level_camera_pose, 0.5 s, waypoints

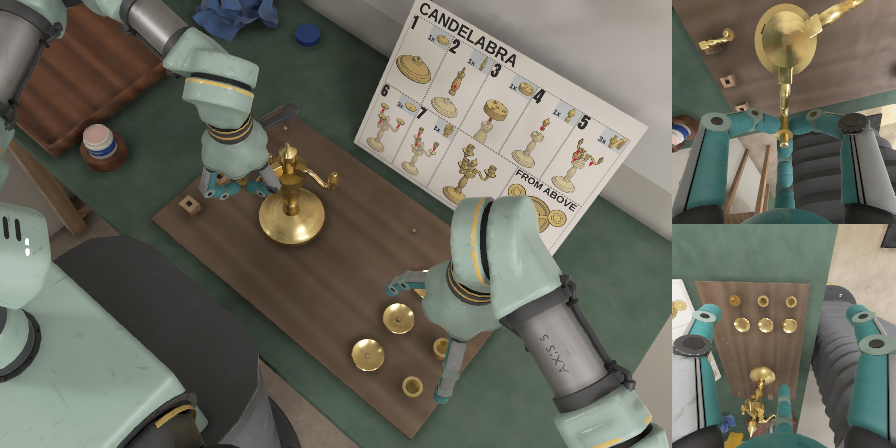R 158 740 253, 0 100 0, -93 0 -36, 142, tips 0 -82 147, 70 41 146, -71 41 147. L -115 822 501, 1 100 1, 90 -1 -43, 12, tips 0 14 130, 13 -6 130, -12 -6 130. Base. Camera 1011, 3 88 47, 100 -3 0
R539685313500600500407500464142t500500500i500500500m500500500 L471705375501600501590499457012t500500500i500500500m500500500 B500500500

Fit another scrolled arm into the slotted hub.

L471706375496600497590503457000t500491495i487509489m512506491
